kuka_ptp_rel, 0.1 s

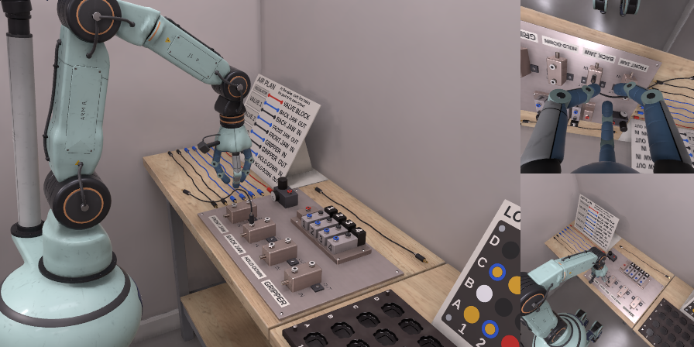R joints 5 -1 121 1 52 -72, 349 -32 172, 0 0 -100, 41 91 0, 24, tips 0 -20 146, 17 10 146, -18 10 147. Torso joints 255. Camera -279 -1015 755, 53 73 -44, 81 -59 -2

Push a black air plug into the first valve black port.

PTP_REL {A1 -1.10, A2 0.15, A3 -0.21, A4 0.60, A5 0.46, A6 1.99}
GRIP(23.8)
